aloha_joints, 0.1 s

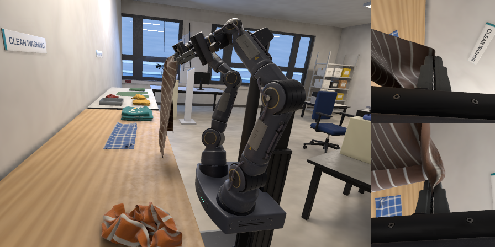R joints 36 -19 4 60 41 98 54, 312 -320 1331, 74 48 -47, 53 0 85, 2. L joints -78 1 -2 70 -47 81 -41, 310 -3 1331, 79 -37 -49, 53 0 85, 2. Torso joints 377. Base. Camera 455 839 1318, -21 -94 -28, -98 19 7
[-1.356, 0.012, -0.034, 1.227, -0.817, 1.416, -0.717, 0.02, 0.634, -0.339, 0.078, 1.056, 0.721, 1.702, 0.942, 0.02, 0.377, 0.000, 0.000, 0.000]

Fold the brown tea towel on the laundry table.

[-1.356, 0.011, -0.034, 1.228, -0.817, 1.415, -0.717, 0.00, 0.634, -0.340, 0.078, 1.057, 0.721, 1.700, 0.941, 0.00, 0.377, 0.000, 0.000, 0.000]
